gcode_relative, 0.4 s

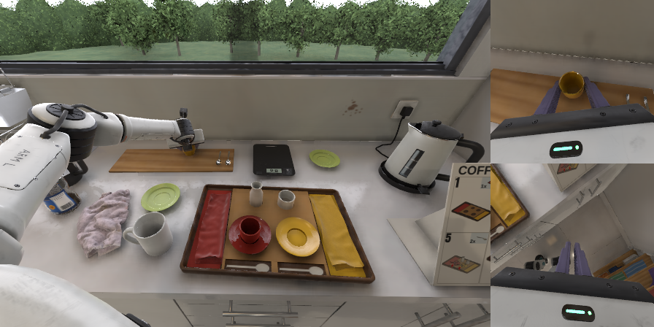R 325 -302 148, 14 -5 -99, -31 -95 0, 10. L 681 578 48, 52 49 -69, 69 -73 0, 57. Base. Head 26 39. Camera 147 37 527, 70 34 -63, 44 -90 0

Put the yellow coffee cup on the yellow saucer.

T2 G91 G1 X-3.3 Y-4.8 Z24.6 A0.0 B0.0 C0.0 S52.2
